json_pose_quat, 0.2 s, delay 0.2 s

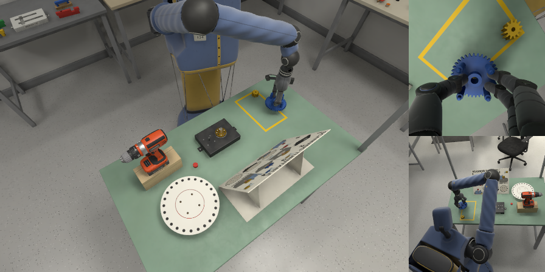R 540 270 922, 0 0 -100, -89 45 0, 36, tips 0 -29 176, 15 31 178, -15 28 177. Base. Camera 1276 -276 1853, -54 11 -83, 24 97 -3
{"arm": {"position": [0.540, 0.270, 0.922], "rotation": [0.001, 0.523, -0.852, -0.001], "gripper": 0.036, "thumb": [0.000, -0.029, 0.176], "index": [0.015, 0.031, 0.178], "middle": [-0.015, 0.028, 0.177]}, "base": [0.000, 0.000, 0.000]}

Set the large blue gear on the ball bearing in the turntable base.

{"arm": {"position": [0.553, 0.225, 0.953], "rotation": [0.001, 0.534, -0.845, 0.000], "gripper": 0.021, "thumb": [0.000, -0.006, 0.167], "index": [0.015, 0.012, 0.172], "middle": [-0.015, 0.011, 0.172]}}
